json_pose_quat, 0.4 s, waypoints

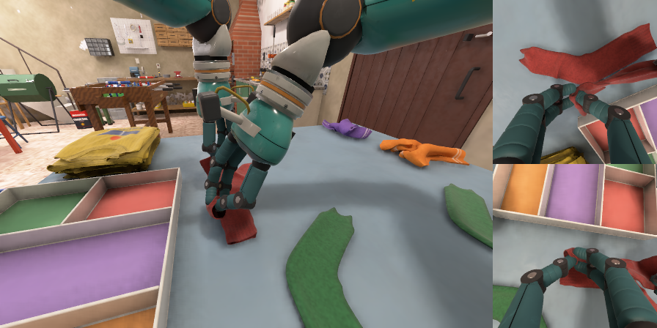R 399 -37 74, 4 49 -87, 98 16 14, 0, tips 0 -6 143, 12 6 146, -12 6 145. L 540 -55 78, 4 -3 -100, -84 54 -5, 0, tips 0 8 144, 12 -6 145, -12 -7 145. Base. Head -14 29. Camera 196 -23 242, 85 -22 -48, -25 -97 0
{"right": {"position": [0.399, -0.037, 0.074], "rotation": [0.142, -0.611, -0.750, -0.211], "gripper": 0.000, "thumb": [0.000, -0.006, 0.143], "index": [0.012, 0.006, 0.146], "middle": [-0.012, 0.006, 0.145]}, "left": {"position": [0.540, -0.055, 0.078], "rotation": [0.012, -0.479, 0.877, -0.021], "gripper": 0.000, "thumb": [0.000, 0.008, 0.144], "index": [0.012, -0.006, 0.145], "middle": [-0.012, -0.007, 0.145]}, "base": [0.000, 0.000, 0.000], "head": [-0.251, 0.498]}

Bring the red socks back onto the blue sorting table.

{"right": {"position": [0.399, -0.027, 0.061], "rotation": [0.141, -0.612, -0.750, -0.207], "thumb": [0.000, -0.003, 0.142], "index": [0.012, 0.002, 0.144], "middle": [-0.012, 0.003, 0.144]}, "left": {"position": [0.542, -0.048, 0.067], "rotation": [0.012, -0.475, 0.879, -0.027], "thumb": [0.000, 0.004, 0.142], "index": [0.012, -0.003, 0.144], "middle": [-0.012, -0.004, 0.144]}}
